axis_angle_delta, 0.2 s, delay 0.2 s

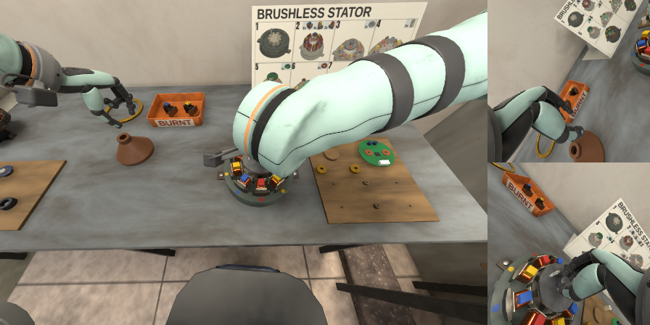R 427 -12 939, 1 -3 -100, 100 1 1, 12, tips 13 27 104, 20 50 105, 5 52 105. L 465 273 1001, 0 0 -100, -96 26 0, 16, tips 13 -19 104, 13 -59 105, 6 -36 62. Base. Head 3 41. Camera 215 6 1231, 54 4 -84, 6 -100 -1

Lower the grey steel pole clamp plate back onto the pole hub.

right position: 0.0 0.0 -0.9; gripper: 0.0; thumb: 0.1 1.5 -0.5; index: -0.2 -0.8 -0.3; middle: 0.0 -0.6 -0.2
left position: 0.0 0.0 0.0; gripper: 1.6; thumb: 0.0 0.0 0.0; index: 0.0 0.0 0.0; middle: 0.0 -0.1 0.0
base: 0.0 0.0 0.0
head: 0.0 0.1
